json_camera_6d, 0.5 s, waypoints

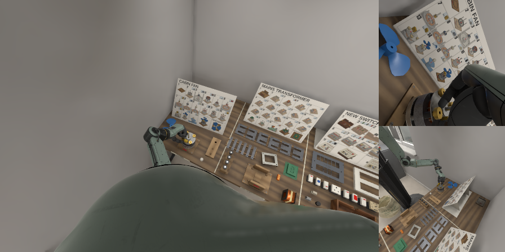R -43 80 1014, 44 58 68, 50 -79 35, 14, tips 17 33 148, 21 78 149, 8 53 78, -13 51 69. Base. Head -17 57. Camera 1001, 0 -54 -84
{"arm": {"position": [-0.043, 0.080, 1.014], "rotation": [-0.745, -0.182, 0.642, 0.498, -0.792, 0.353], "gripper": 0.014, "thumb": [0.017, 0.033, 0.148], "index": [0.021, 0.078, 0.149], "middle": [0.008, 0.053, 0.078], "ring": [-0.013, 0.051, 0.069]}, "base": [0.000, 0.000, 0.000], "head": [-0.302, 1.000]}

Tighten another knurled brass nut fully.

{"arm": {"position": [-0.043, 0.081, 1.015], "rotation": [-0.882, 0.080, 0.465, 0.136, -0.900, 0.413], "gripper": 0.010, "thumb": [0.019, 0.033, 0.149], "index": [0.020, 0.075, 0.150], "middle": [0.008, 0.052, 0.090], "ring": [-0.013, 0.048, 0.080]}, "base": [0.000, 0.000, 0.000], "head": [-0.303, 1.000]}
